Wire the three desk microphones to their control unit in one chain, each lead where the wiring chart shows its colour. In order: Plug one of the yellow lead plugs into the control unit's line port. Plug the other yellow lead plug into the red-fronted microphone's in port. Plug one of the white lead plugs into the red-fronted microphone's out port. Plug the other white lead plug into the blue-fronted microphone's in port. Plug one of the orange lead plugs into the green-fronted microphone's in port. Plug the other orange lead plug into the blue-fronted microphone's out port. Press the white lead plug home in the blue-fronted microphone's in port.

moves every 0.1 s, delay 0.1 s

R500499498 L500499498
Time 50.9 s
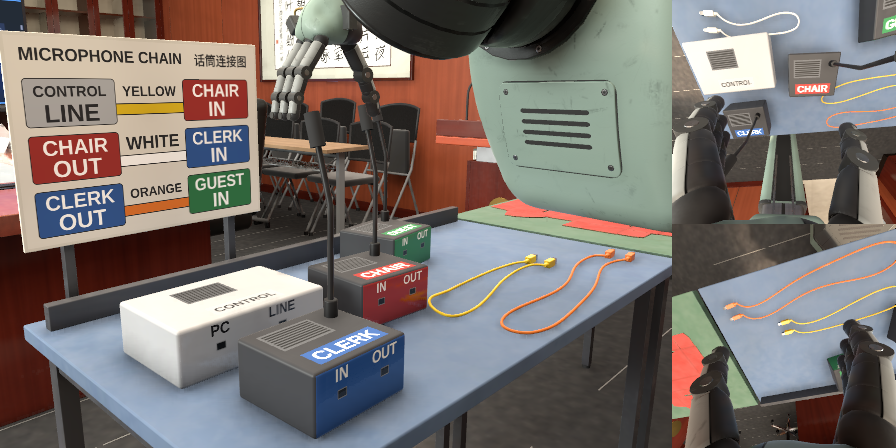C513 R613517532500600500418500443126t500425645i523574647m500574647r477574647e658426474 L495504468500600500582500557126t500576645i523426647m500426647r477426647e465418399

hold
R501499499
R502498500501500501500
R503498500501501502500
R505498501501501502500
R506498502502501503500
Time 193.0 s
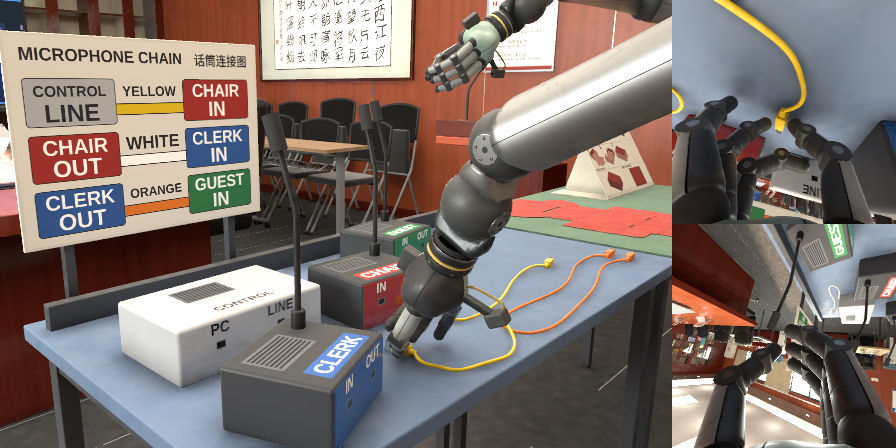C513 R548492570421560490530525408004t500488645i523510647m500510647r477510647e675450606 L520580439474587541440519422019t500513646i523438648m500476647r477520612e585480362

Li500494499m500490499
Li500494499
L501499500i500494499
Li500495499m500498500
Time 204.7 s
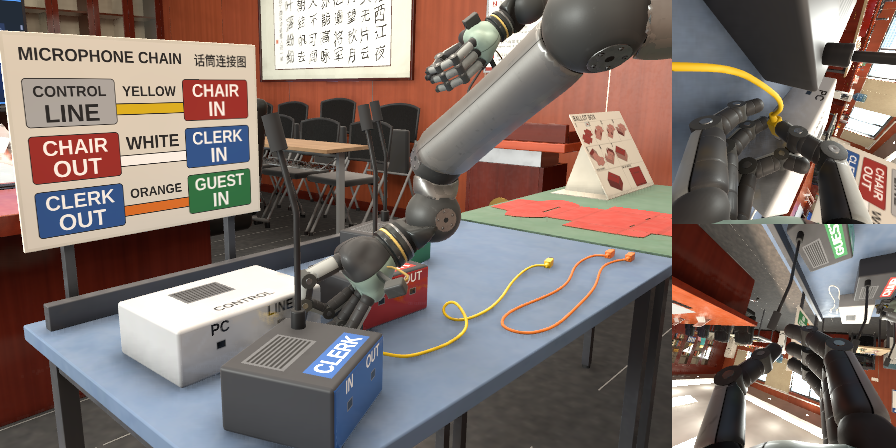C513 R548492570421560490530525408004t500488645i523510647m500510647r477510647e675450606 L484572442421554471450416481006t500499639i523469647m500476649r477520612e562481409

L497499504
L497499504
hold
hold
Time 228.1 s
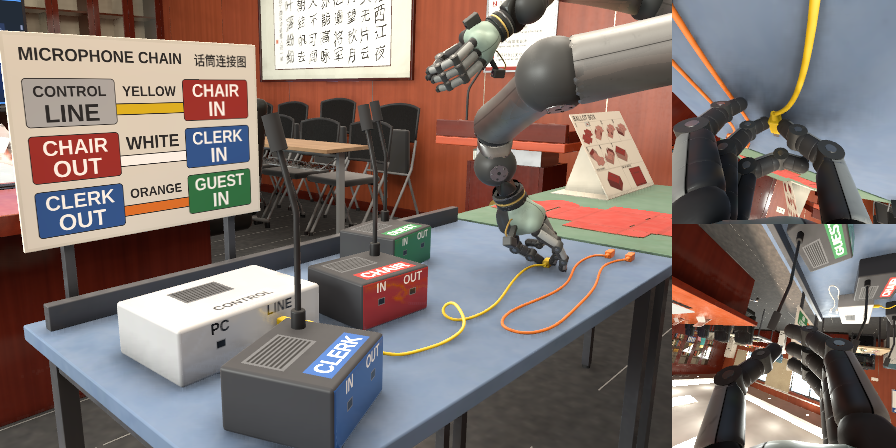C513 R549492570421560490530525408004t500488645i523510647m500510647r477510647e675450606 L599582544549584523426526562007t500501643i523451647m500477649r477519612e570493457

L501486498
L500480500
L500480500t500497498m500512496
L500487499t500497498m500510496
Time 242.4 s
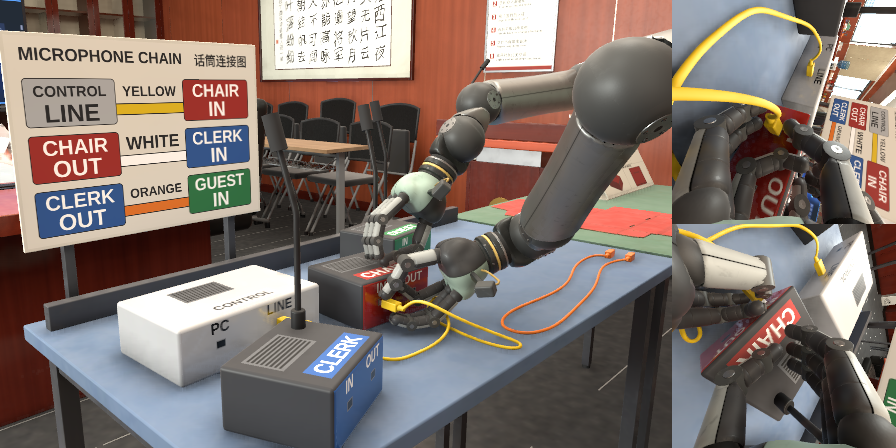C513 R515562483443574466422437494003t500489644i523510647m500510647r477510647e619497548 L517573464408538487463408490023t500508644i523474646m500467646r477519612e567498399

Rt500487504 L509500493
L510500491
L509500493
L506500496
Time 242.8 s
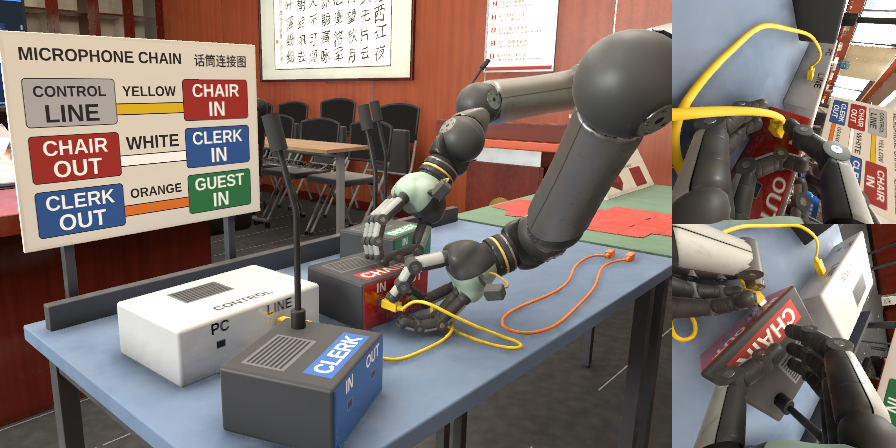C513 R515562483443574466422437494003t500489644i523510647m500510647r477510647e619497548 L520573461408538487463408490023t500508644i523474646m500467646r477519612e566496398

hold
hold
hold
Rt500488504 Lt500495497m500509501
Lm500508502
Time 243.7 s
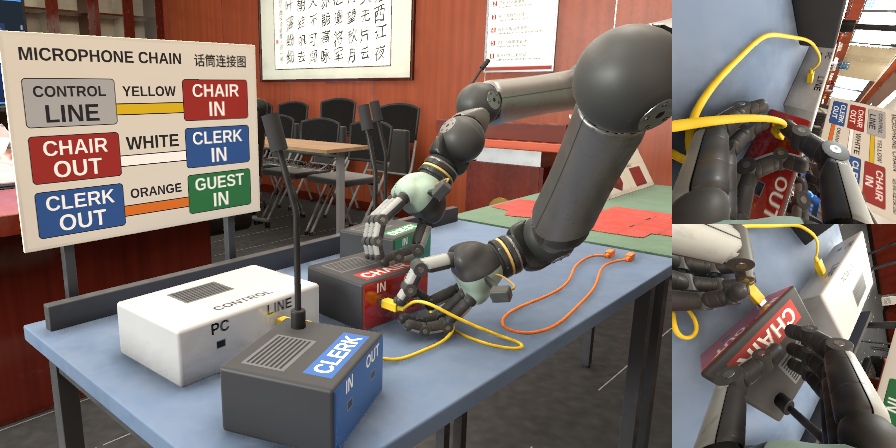C513 R515562483443574466422437494003t500489644i523510647m500510647r477510647e619497548 L522573460408538487463408490009t500504642i523474646m500477648r477519612e566495398

Lm500512498
Lt500497499m500513497
L500499500t500496499
Lt500494498
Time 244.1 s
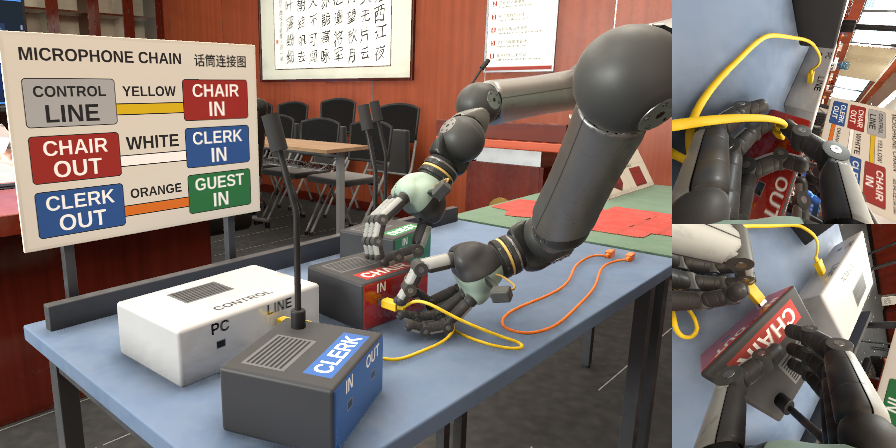C513 R515562483443574466422437494003t500489644i523510647m500510647r477510647e619497548 L522573460408538487463408490004t500505642i523474646m500483648r477519612e566495398

Lt500492497
Lt500492497
Lt500492497
L499499500
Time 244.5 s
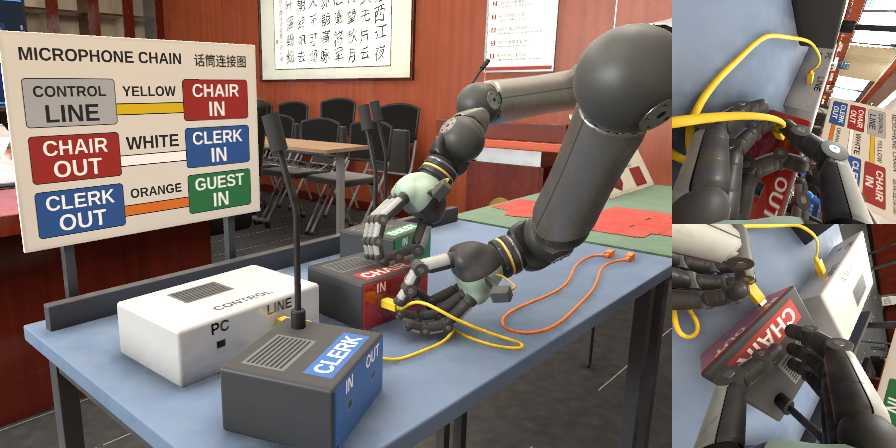C513 R515562483443574466422437494003t500489644i523510647m500510647r477510647e619497548 L522573460408538487463408490003t500504642i523474646m500483649r477519612e566495398

L498499500
L497499501
L497500503
L497499504
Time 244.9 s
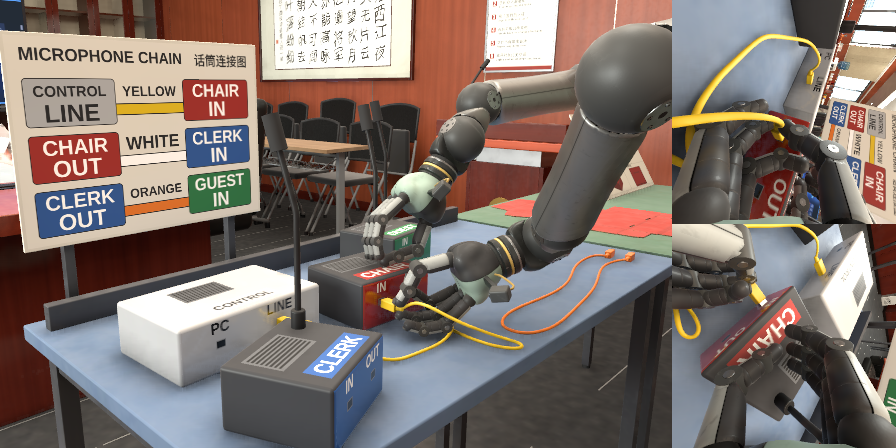C513 R515562483443574466422437494003t500489644i523510647m500510647r477510647e619497548 L521573460408538487463408490003t500502642i523474646m500482649r477519612e567495397

L497499506t500501499
L495499507t500502498
L494499507t500502497
L495499507
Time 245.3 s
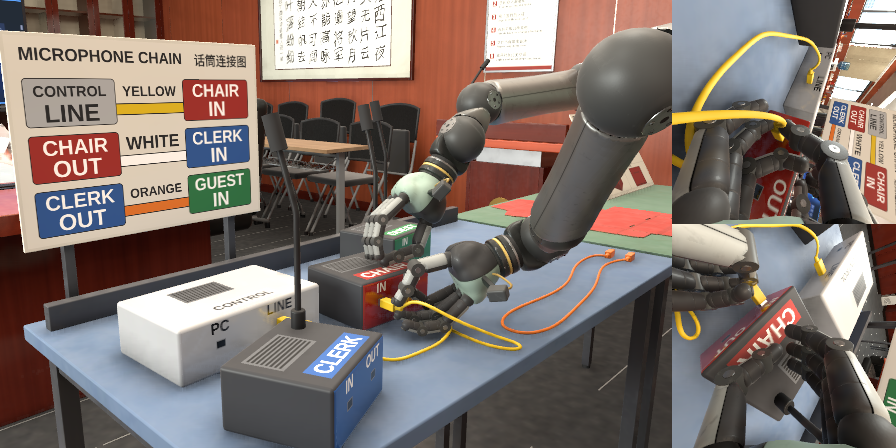C513 R515562483443574466422437494003t500489644i523510647m500510647r477510647e619497548 L520573461408538487463408490003t500504642i523474646m500483649r477519612e567496398

L496498507t500498499
L495498508t500496500
L495498508
hold
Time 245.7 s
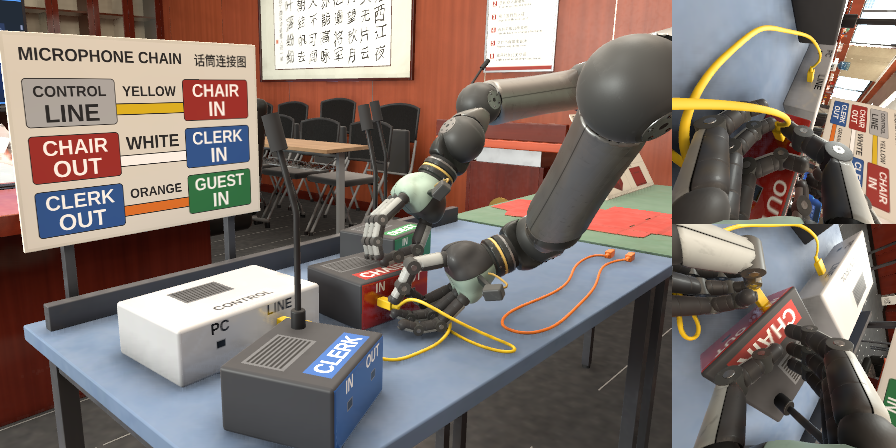C513 R515562483443574466422437494002t500490644i523510647m500510647r477510647e619497548 L519574461409538486463408491004t500505641i523474646m500484648r477519612e567498398

Lt500496501
Lt500495501
Lt500494500
Lt500493499
hold
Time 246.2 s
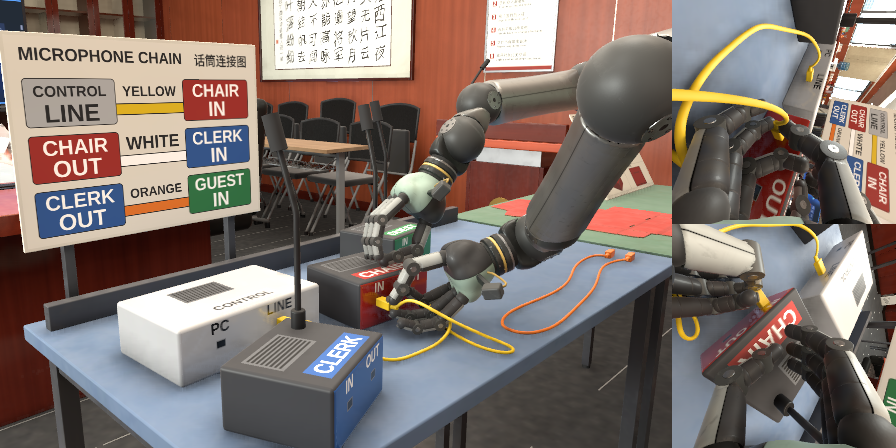C513 R515562483442574466422437494002t500490644i523510647m500510647r477510647e619497548 L519573462408538486463408491003t500503643i523474646m500482649r477519612e567498398

Lt500495498
L498500505
L500500503
Rt500487505 L502500501
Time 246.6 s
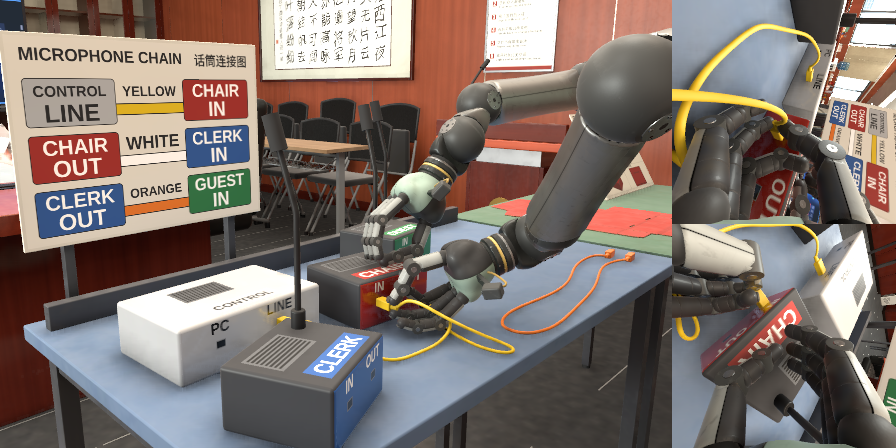C513 R515562483442574466422437494002t500490644i523510647m500510647r477510647e619497548 L519573462408538487463408491003t500502643i523474646m500481649r477519612e567498398

L503499499
L503499498
L503500497t500496498
L503500498t500498498
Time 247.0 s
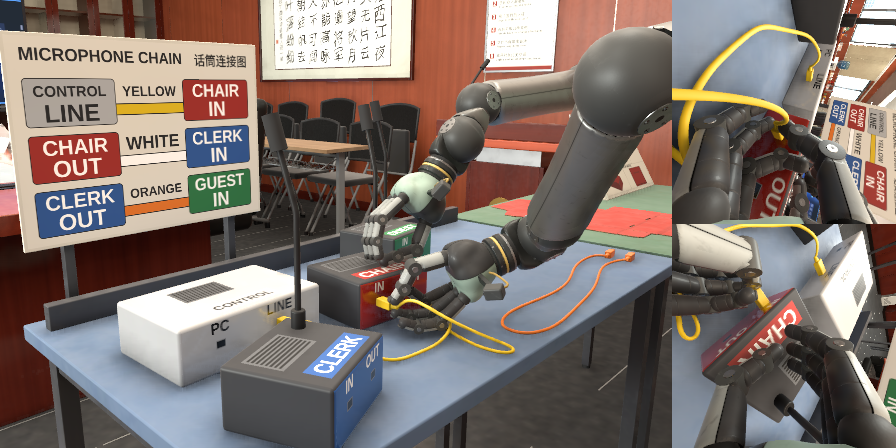C513 R515562483443574466422437494002t500490644i523510647m500510647r477510647e619497548 L520573461408538488463408490003t500502643i523474646m500482649r477519612e566496398

Rt500486504
Lt500498498
Lt500498498m500511496
hold
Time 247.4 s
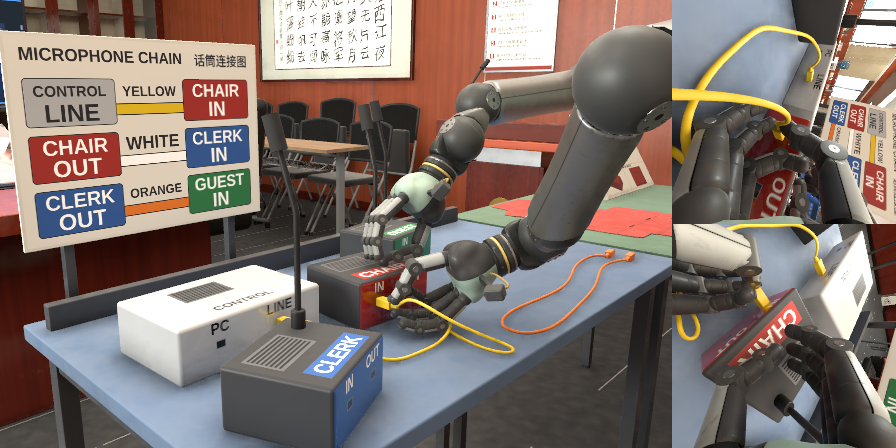C513 R515562483443574466422437494002t500490644i523510647m500510647r477510647e619497548 L520573461408538488463408490003t500504643i523474646m500484649r477519612e566496398

hold
Lt500503502m500489501
Lm500489500
Lt500504502m500490500
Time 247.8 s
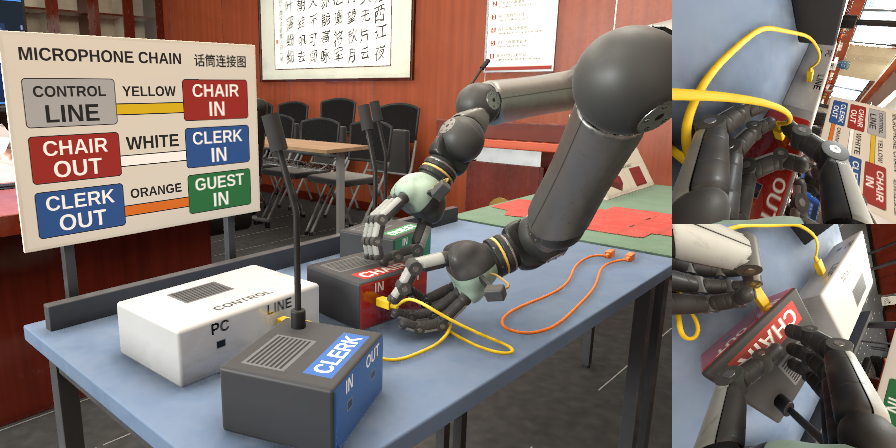C513 R515562483443574466422437494002t500490644i523510647m500510647r477510647e619497548 L520573461408538488463408490008t500506644i523474646m500480649r477519612e566496398

Lt500502501m500490499
Lm500491499
Lt500500499m500491498
Lm500493498
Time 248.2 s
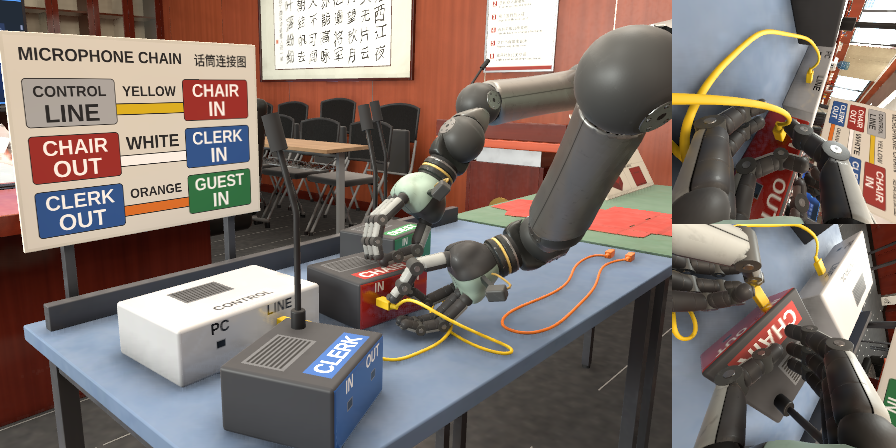C513 R515562483443574466422437494002t500490644i523510647m500510647r477510647e619497548 L520573460408538487463408490022t500508645i523474646m500468648r477519612e567496398

Rt500486504
hold
Lm500498500
Lm500497500
Lm500495500
R503503500 Lm500494500
R503495501 Lm500493500
R504485501
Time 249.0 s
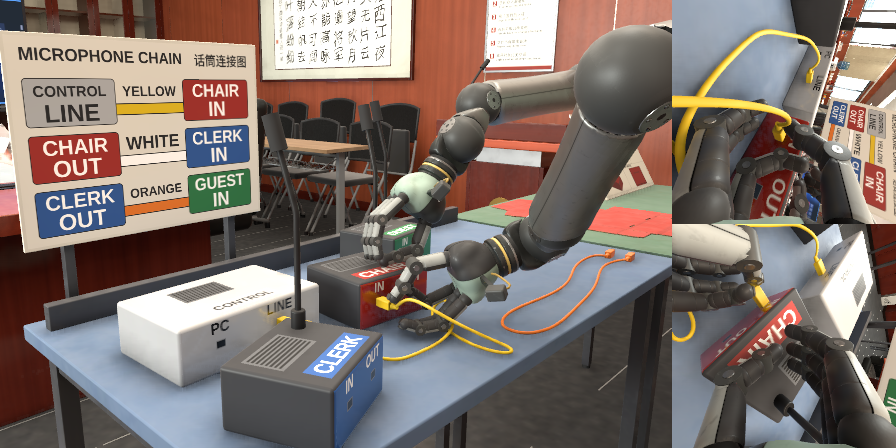C513 R515562483443574466422437494003t500489644i523510647m500510647r477510647e619497548 L520573460408538487463408490028t500508644i523474646m500463647r477519612e567496397

R507471500500498499500
R511459498501496498500t500501500 Lm500493501
R518454495502492496500t500509498e496469504
R525454493503488494500t500510497 L503499501
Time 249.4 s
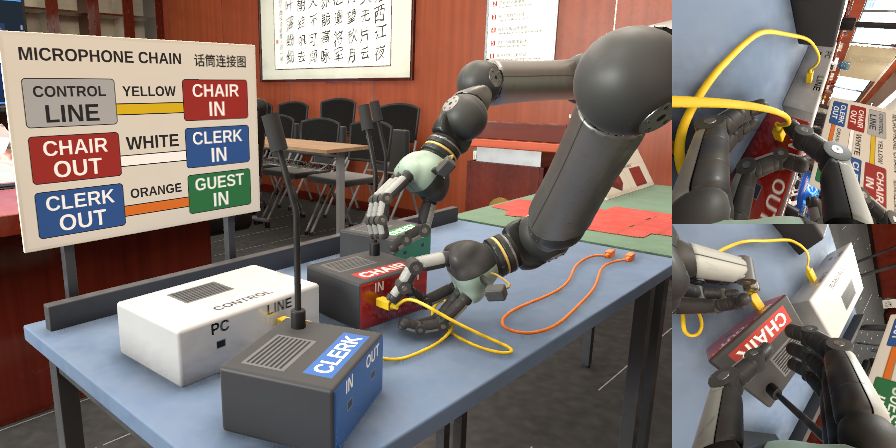C513 R517551482445576465421439491014t500478648i523510647m500510647r477510647e619492551 L520573460408538487463408490028t500508644i523474646m500462647r477519612e567496397

R527458500502489494500 L508496505m500495500
R526466512501492494500 L513492510m500497499
R523478531498498494500 L517486514m500501498
R521487545496504495500 L518479514500500500500m500504499
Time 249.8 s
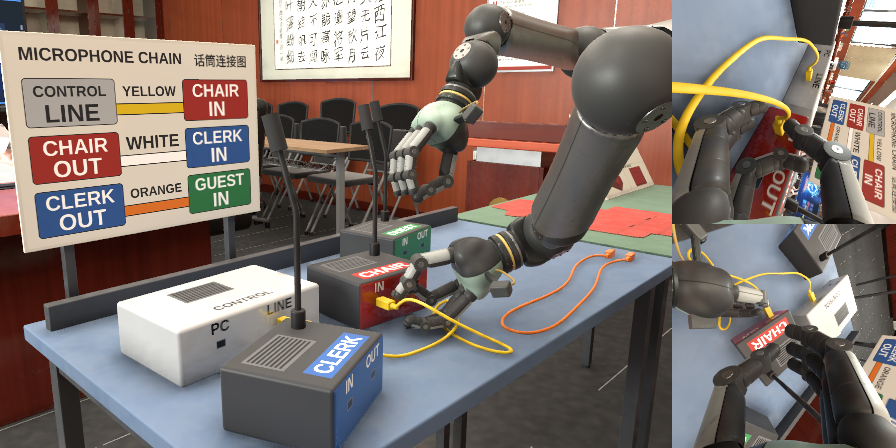C513 R528534482457581460419445478005t500487645i523510647m500510647r477510647e619480556 L523572462408538488463408490033t500508644i523474646m500458647r477519612e566496398

R521491551496506495500t500501500e519502541 L514470509e500495495
R522490551496506495500e521500539 L506462504501500501500
R520490550495507495500e522502536 L494462499505502501500
R518490552495507495500e524501534 L484466496509503502500m500501500
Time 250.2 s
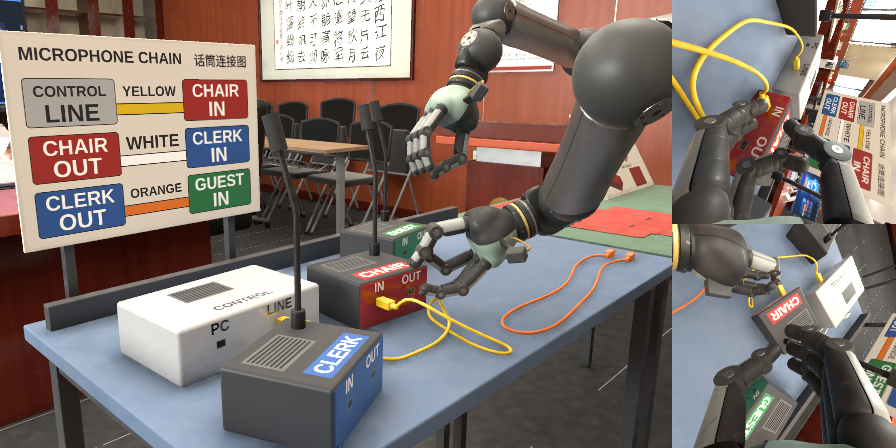C513 R537529503459581458414450487004t500488645i523510647m500510647r477510647e627481573 L528559467408538488463408490029t500508644i523474646m500461646r477519612e566493397

R517489552496507496500e523497531 L477471494513504503500
R518489553496507495500e526491530 L473473494515505503500
R518489553495507495500e526490528 L471472495515506503500
R518490552495506496500e527489527 L473473495515506502500
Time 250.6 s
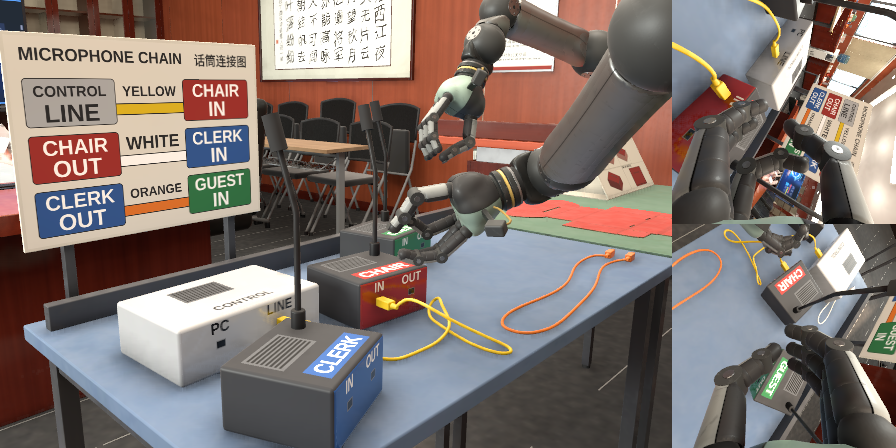C513 R544524525460581457410456500004t500488645i523510647m500510647r477510647e639479588 L518546465407537500464410475029t500508644i523474646m500462646r477519612e570484385

R518492552495507496500e528488525 L475476495515506502500
R519493552496507495500e525491520 L478481493513505502500
R519491553496507495500e524490518 L482483495511504502500
R518489554495507496500e525485515 L486486496509504502500
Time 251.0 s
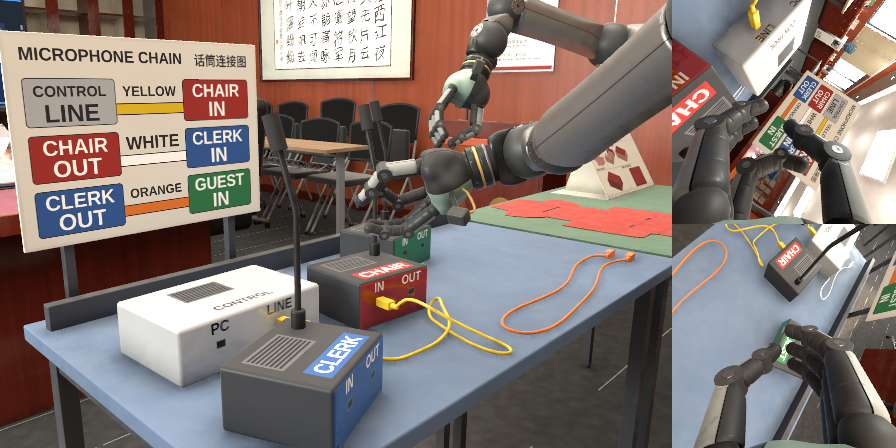C513 R552521548460580456408462513004t500488645i523510647m500510647r477510647e651475599 L507536463407533515464416460029t500508644i523474646m500462646r477519612e576481374

R518488554495507496500e523485513 L493492498
R519489553495507496500e521484510
R517489553494508497500e521487510
R515488554493510500500
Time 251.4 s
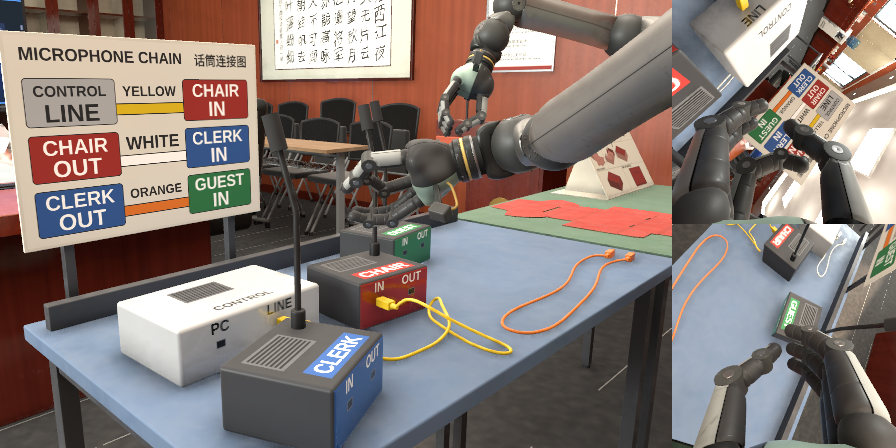C513 R560516571460579454408469525004t500488645i523510647m500510647r477510647e663469605 L503533462407530521464419454029t500508644i523474646m500462646r477519612e578480370

R514490554491511501500 L501499500
R514490556490512502500
R515490555490513503500
R515490552490513504500
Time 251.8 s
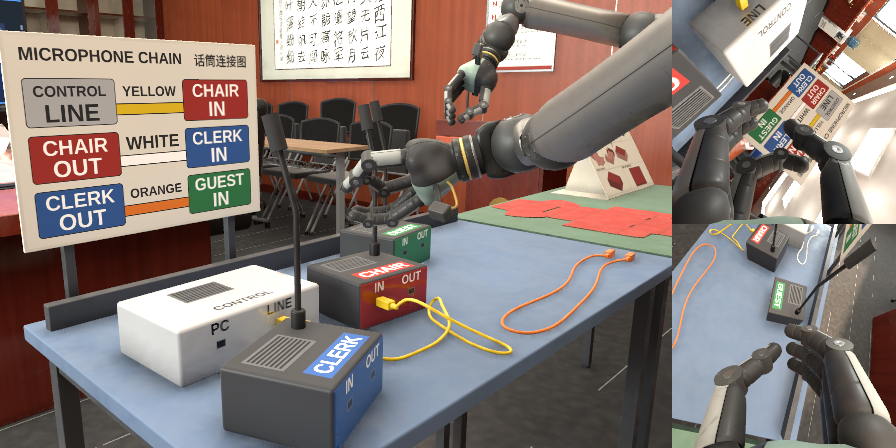C513 R566512595452572451414472543004t500488645i523510647m500510647r477510647e673468609 L503533462407530520464419454029t500508644i523474646m500462646r477519612e578480370

R513489547491512504500
R511489543492511503500
R508490534493509502500
R505492526495507502500
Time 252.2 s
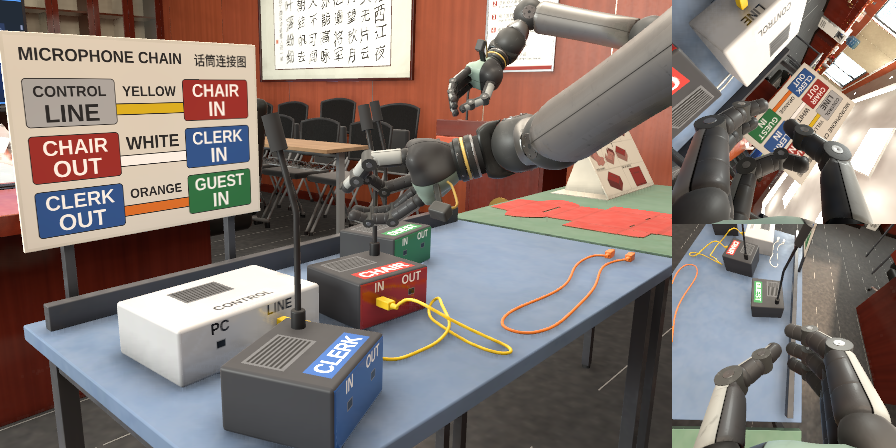C513 R571507616439563451425475562004t500488645i523510647m500510647r477510647e679470612 L503533462407530520464419454029t500508644i523474646m500462646r477519612e578480370

R502496513
R501498503499501500500
hold
hold
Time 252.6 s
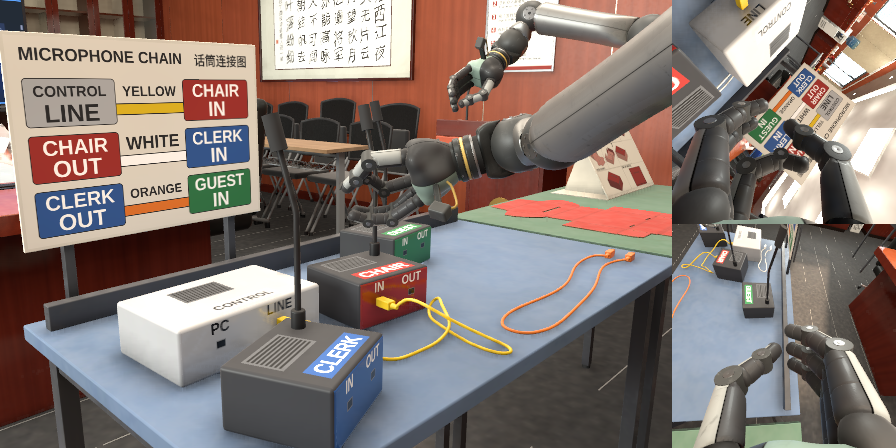C513 R572505624435559452430478568004t500488645i523510647m500510647r477510647e679469611 L503533462407530520464419454029t500508644i523474646m500462646r477519612e578480370

hold
hold
R501500498
R501500497 L502499498
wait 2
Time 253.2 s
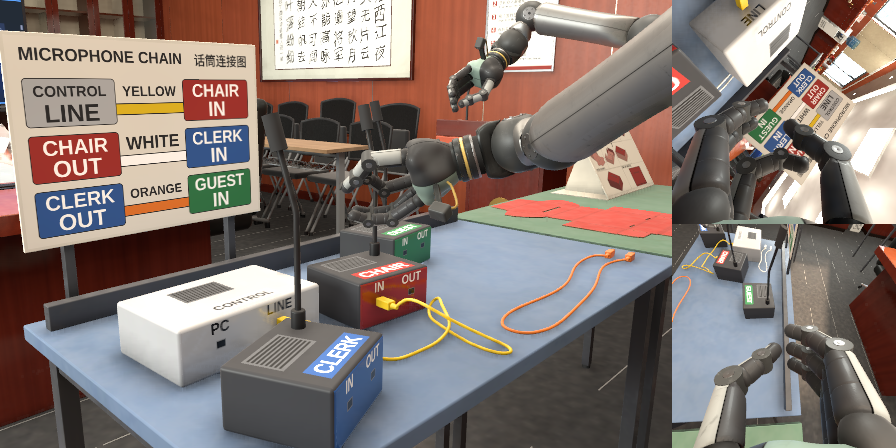C513 R572505623435559452430478568004t500488645i523510647m500510647r477510647e679469611 L503533462407530520464419454029t500508644i523474646m500462646r477519612e578480370

hold
hold
B506503497
B516508493
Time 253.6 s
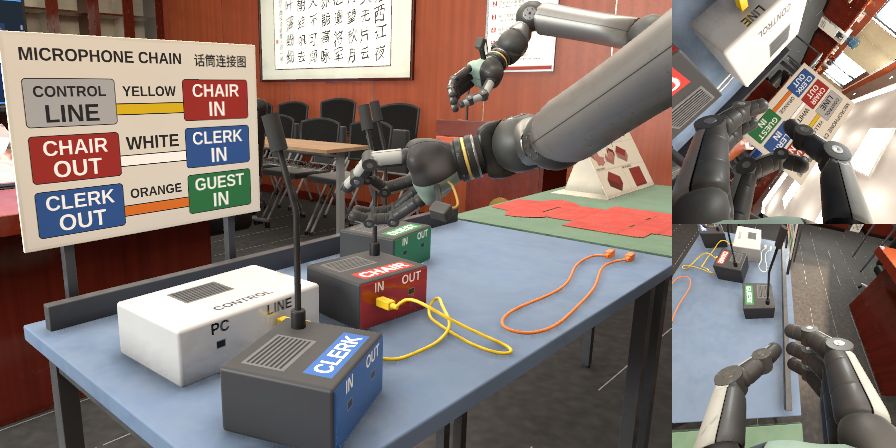C513 R572505623435559452430478568004t500488645i523510647m500510647r477510647e679470611 L503532462407530520464419454029t500508644i523474646m500462646r477519612e578480370

B527513488
B536518484
B544522480
L500500499501500500500 B548524477
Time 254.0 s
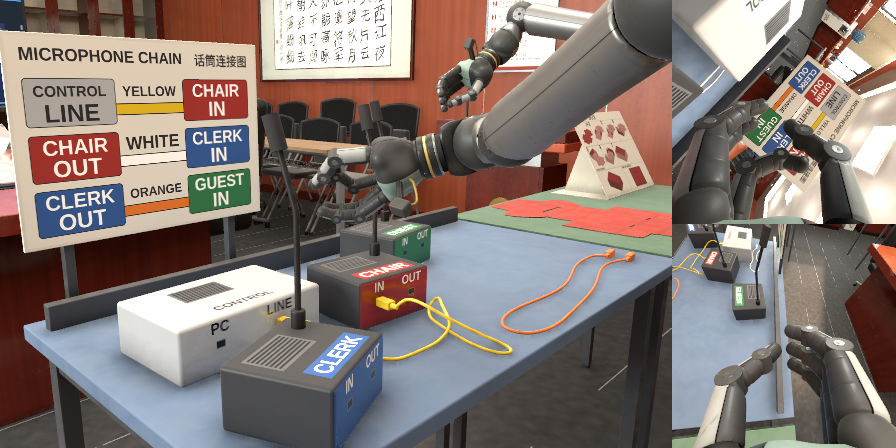C513 R565505628433559455433478571004t500488645i523510647m500510647r477510647e672469612 L489532470408530524462418456029t500508644i523474646m500462646r477519612e563480374

B549523477
B549523478
B545522479
B540520481
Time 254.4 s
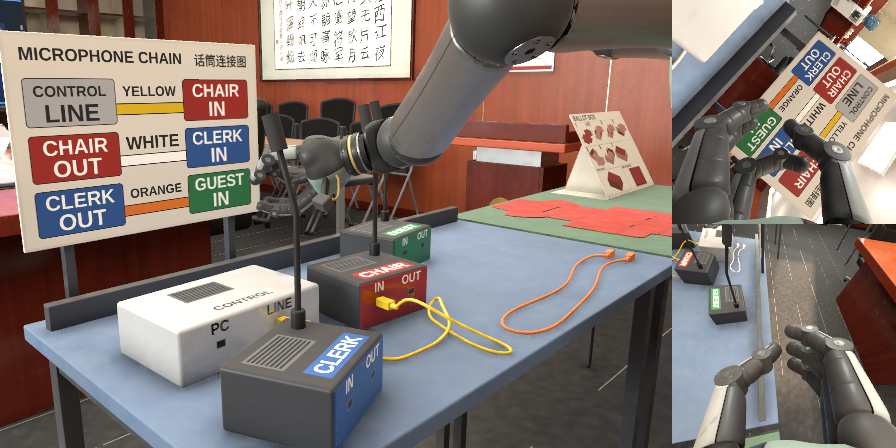C513 R552505637430559459438478575004t500488645i523510647m500510647r477510647e659469614 L465533485410530531459419458029t500508644i523474646m500462646r477519612e534480384

B531515485
B522511490
B510505495
hold
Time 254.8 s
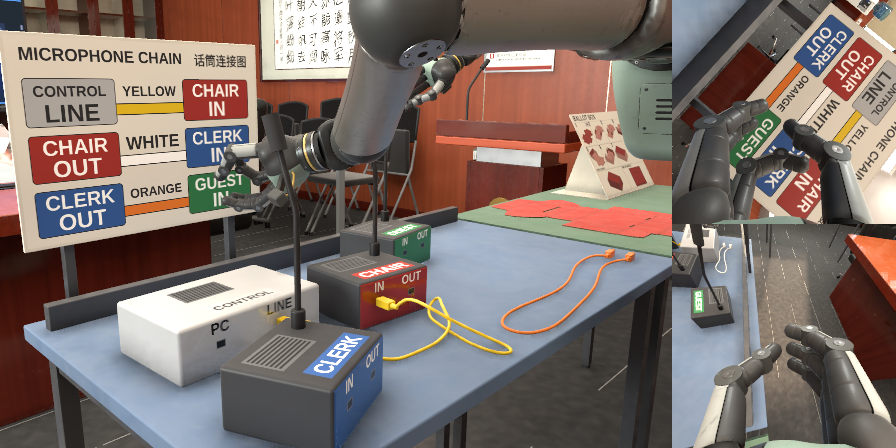C513 R544506643429559462441478577004t500488645i523510647m500510647r477510647e650470615 L452533494411530534457419460029t500508644i523474646m500462646r477519612e514480391

L504497499
hold
hold
hold
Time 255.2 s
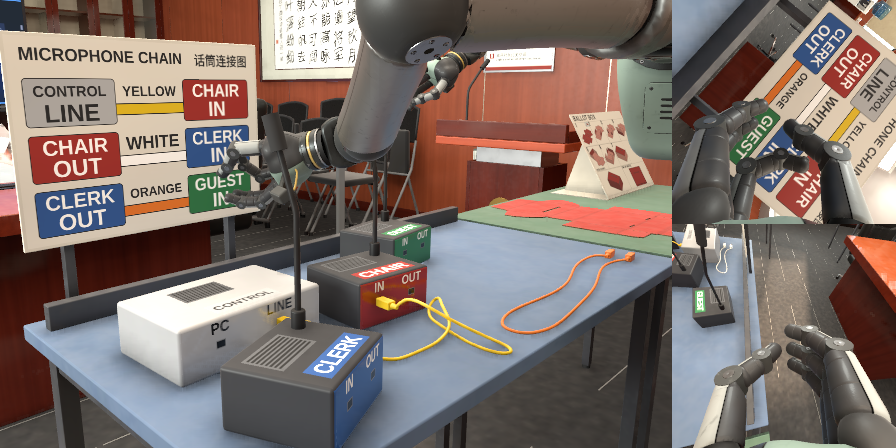C513 R546505643429559462441478577004t500488645i523510647m500510647r477510647e650470615 L454532494411529534458419460029t500508644i523474646m500462646r477519612e513480392

hold
hold
hold
hold
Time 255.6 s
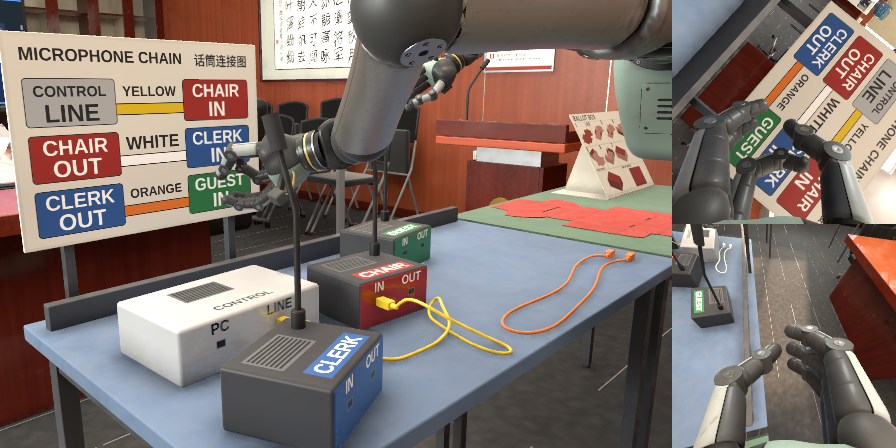C513 R545505643429559462441478577004t500488645i523510647m500510647r477510647e649470615 L453533494411530534457419460029t500508644i523474646m500462646r477519612e513480392

L500500500502498498500
L499499499503496495500
L498499499505495493500
L498498498507493491500
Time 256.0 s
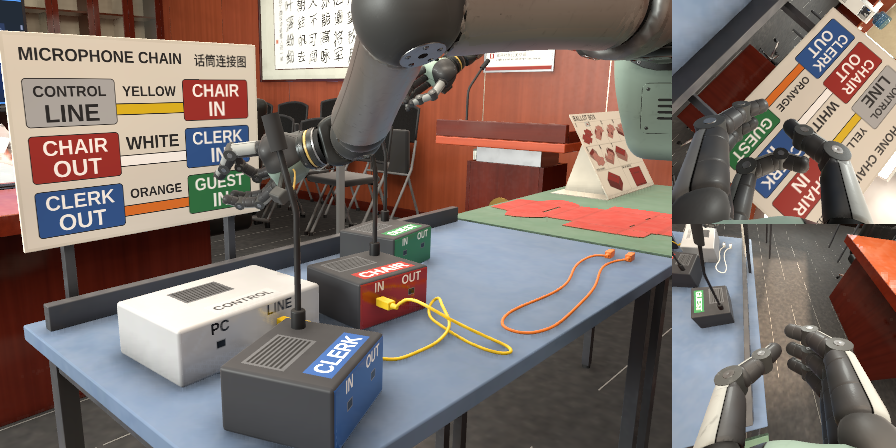C513 R545505643429559462441478577004t500488645i523510647m500510647r477510647e649470615 L452532494411533532455422456029t500508644i523474646m500462646r477519612e513480392

L497498498507492489500
L496498498508491488500
L495498497508490488500
L495498496508490488500
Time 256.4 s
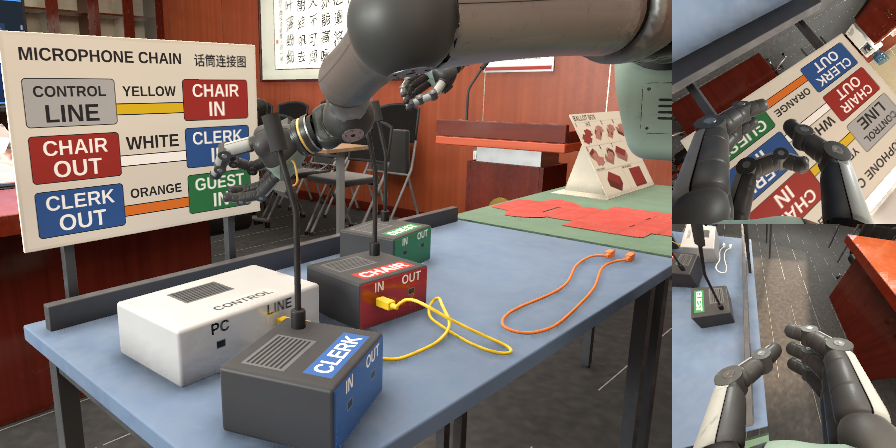C513 R546505643429559462441478577004t500488645i523510647m500510647r477510647e649470615 L451532494414543526450436441029t500508644i523474646m500462646r477519612e512483394

L495498496508490487500
L495498497508490487500
L495498497508490487500
L495498497508490488500
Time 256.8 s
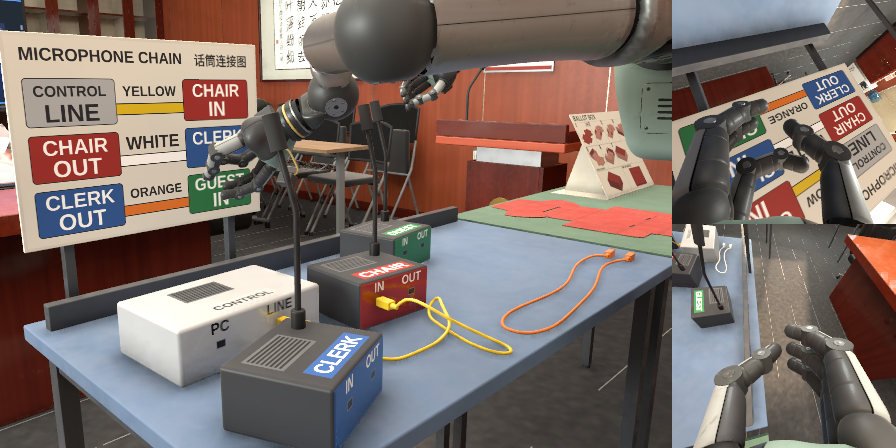C513 R545505643429559462441478577004t500488645i523510647m500510647r477510647e649470615 L448532493420556520449454427029t500508644i523474646m500462646r477519612e509484401

L495499496508489488500
L494500495508489489500
L494502493508488491500e496497509
L493505488507487492500e498497509
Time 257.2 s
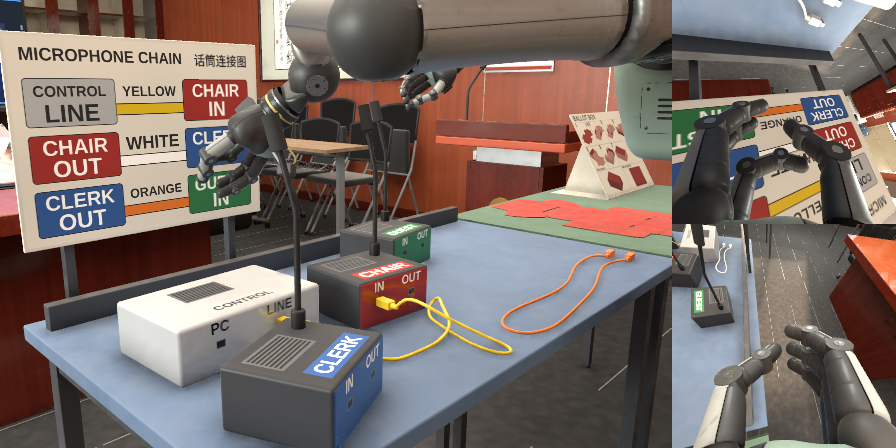C513 R545505643429559462441478577004t500488645i523510647m500510647r477510647e650470615 L446532491428567515456472415029t500508644i523474646m500462646r477519612e507483406

L492509485506486493500e498499508
L491511484506485494500e498499507
L490510484507485495500e499496505
L489509484507485495500e499492506
